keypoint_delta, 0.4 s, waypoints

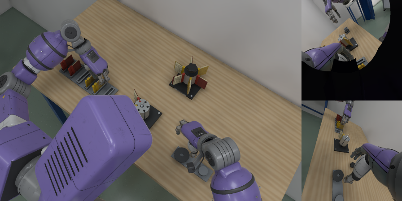R 147 850 298, -1 100 2, -38 -2 92, 73, tips 15 3 125, 24 91 126, 6 91 125, -10 40 66. L -181 915 586, 1 100 0, -80 1 60, 22, tips 15 -28 124, 24 -65 125, 6 -65 125, -10 -40 66. Base. Camera 1852, 3 88 47, 100 -3 0

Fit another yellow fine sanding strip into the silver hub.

R500500500502500496498500504t500500500i500500499m500501500r500500500 L498542501501499499493500503t500500500m500500500r500500500 B500500500
